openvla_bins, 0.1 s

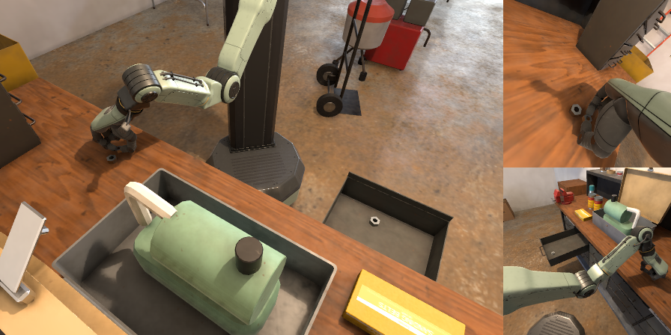R -383 -50 863, -2 66 75, -98 -18 12, 5, tips 22 38 128, 24 71 130, 8 54 76, -14 52 68. Camera 920, 3 -66 -75

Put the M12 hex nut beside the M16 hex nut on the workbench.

129 129 130 128 128 128 0 128 128 128 128 128 128 128 128 128 128 128 128
